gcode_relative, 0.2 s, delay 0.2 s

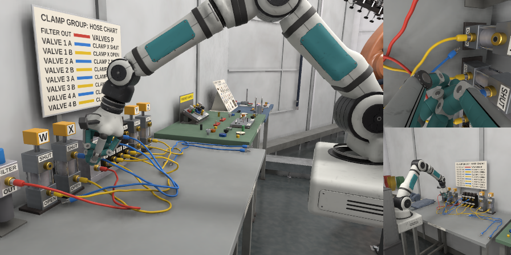R 715 233 134, 34 16 -93, 65 -75 11, 7, tips 0 -8 145, -20 6 93, 7 9 148, -9 11 149, 12 4 124. Base. Camera 159 806 393, 40 -89 -22, -91 -41 1

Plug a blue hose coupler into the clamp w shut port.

G91 G1 X-2.6 Y-4.8 Z-6.0 A0.3 B-1.0 C3.9 S6.4
